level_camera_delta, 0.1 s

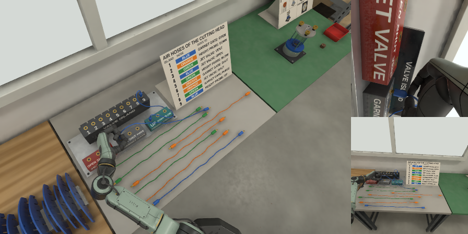R -169 860 370, 56 39 74, -74 -17 65, 0, tips 22 45 129, 25 67 131, 8 52 89, -13 48 79. Base. Camera 948, 7 88 47, 100 -7 0

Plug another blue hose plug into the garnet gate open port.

R499503499t500500500i500501499m499500500r500500500 B500500500
